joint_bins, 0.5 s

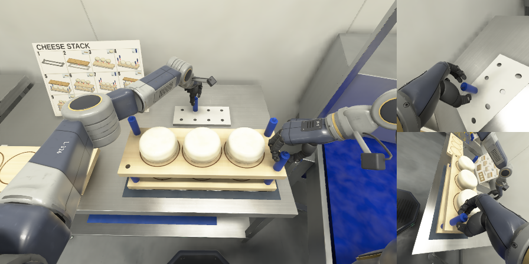R joints 80 67 -73 115 99 -85 -35, 368 -226 204, -2 2 -100, 38 92 1, 16, tips 14 31 124, 24 62 125, 6 62 125, -10 43 56, -22 42 51. L joints -2 78 -88 26 73 -44 16, 731 12 83, -1 0 -100, -96 29 1, 40, tips 15 -19 125, 23 -75 125, 6 -74 126, -10 -40 66, -21 -39 60. Torso joints 584. Base. Head 0 52. Camera 110 -2 639, 62 0 -78, 0 -100 0

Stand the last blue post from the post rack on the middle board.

129 126 125 128 125 129 126 4 128 128 128 128 128 128 128 128 128 128 128 128 128 128 128 125 125 129 122 128 131 125 91 128 124 128 128 131 127 128 132 128 128 128 128 128 128 128 128 128 128 128 128 128
